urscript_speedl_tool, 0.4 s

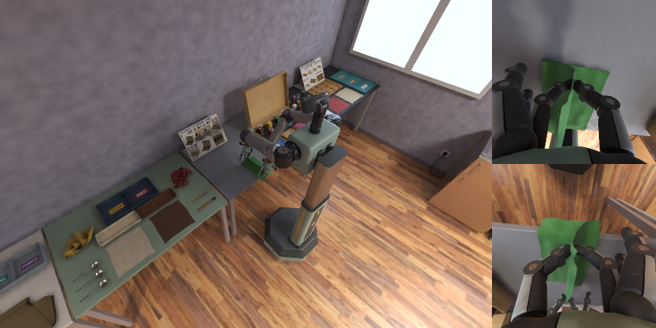R 158 1546 1245, -13 99 10, -59 0 -81, 0, tips 0 -11 143, 23 77 145, 0 4 144, -23 77 145. L 0 1549 1419, -3 100 2, 67 0 74, 0, tips 0 7 144, 23 -77 145, 0 -6 149, -23 -78 145. Base. Camera 1618, -1 76 65, 100 1 0

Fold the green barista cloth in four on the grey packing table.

speedl(in_tool([0.022, -0.049, 0.034, 0.00, 0.00, 0.00]), a=5) # right
rq_move(255) # right
set_thumb([0.000, 0.000, 0.000]) # right
set_index([0.000, 0.000, 0.000]) # right
set_middle([0.000, 0.000, 0.000]) # right
set_ring([0.000, 0.000, 0.000]) # right
speedl(in_tool([-0.010, 0.053, 0.036, 0.00, 0.07, 0.00]), a=5) # left
rq_move(255) # left
set_thumb([0.000, 0.000, 0.000]) # left
set_index([0.000, 0.000, 0.000]) # left
set_middle([0.000, 0.000, 0.000]) # left
set_ring([0.000, 0.000, 0.000]) # left
set_base([0.000, 0.000, 0.000])
